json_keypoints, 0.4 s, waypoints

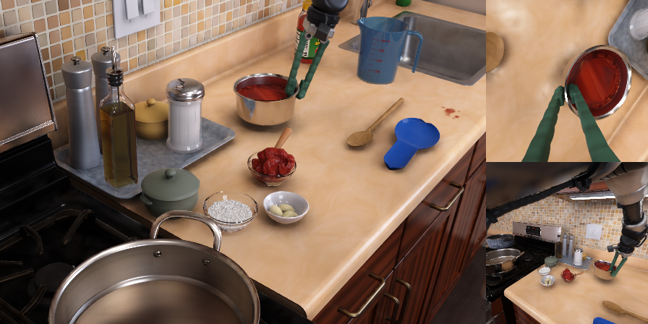R 700 -166 991, 16 17 -97, 69 69 23, 5. Camera 73 902 1559, 49 -69 -53, -79 -60 5
{"arm": {"points": [680.0, -185.5, 1107.6, 690.8, -174.2, 987.9, 708.3, -156.8, 993.9]}}

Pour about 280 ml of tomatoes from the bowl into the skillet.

{"arm": {"points": [667.1, -188.7, 1117.0, 681.4, -173.9, 998.4, 694.6, -159.8, 1003.4]}}
